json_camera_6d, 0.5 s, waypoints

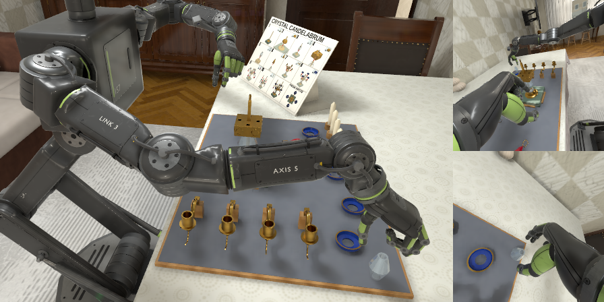R 301 175 677, -2 84 55, 97 14 -18, 61, tips 15 9 125, 24 85 125, 6 85 125, -10 40 66, -22 39 60. L -21 -206 1070, -24 97 7, -43 -17 88, 32, tips 15 -15 124, 15 -79 126, 7 -44 74, -10 -41 66, -21 -39 60. Base. Camera 616, 1 -84 -54
{"right": {"position": [0.301, 0.175, 0.677], "rotation": [0.222, -0.531, 0.817, 0.975, 0.137, -0.176], "gripper": 0.061, "thumb": [0.015, 0.009, 0.125], "index": [0.024, 0.085, 0.125], "middle": [0.006, 0.085, 0.125], "ring": [-0.010, 0.040, 0.066], "little": [-0.022, 0.039, 0.060]}, "left": {"position": [-0.021, -0.206, 1.070], "rotation": [-0.867, -0.187, -0.462, -0.434, -0.172, 0.884], "gripper": 0.032, "thumb": [0.015, -0.015, 0.124], "index": [0.015, -0.079, 0.126], "middle": [0.007, -0.044, 0.074], "ring": [-0.010, -0.041, 0.066], "little": [-0.021, -0.039, 0.060]}, "base": [0.000, 0.000, 0.000]}

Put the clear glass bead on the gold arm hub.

{"right": {"position": [0.304, 0.227, 0.704], "rotation": [0.222, -0.530, 0.818, 0.975, 0.133, -0.179], "gripper": 0.062, "thumb": [0.015, 0.009, 0.125], "index": [0.024, 0.085, 0.125], "middle": [0.006, 0.086, 0.125], "ring": [-0.010, 0.040, 0.066], "little": [-0.021, 0.039, 0.060]}, "left": {"position": [-0.021, -0.207, 1.070], "rotation": [-0.867, -0.187, -0.461, -0.434, -0.171, 0.885], "gripper": 0.032, "thumb": [0.015, -0.015, 0.124], "index": [0.015, -0.079, 0.126], "middle": [0.007, -0.044, 0.074], "ring": [-0.010, -0.041, 0.065], "little": [-0.021, -0.039, 0.059]}, "base": [0.000, 0.000, 0.000]}
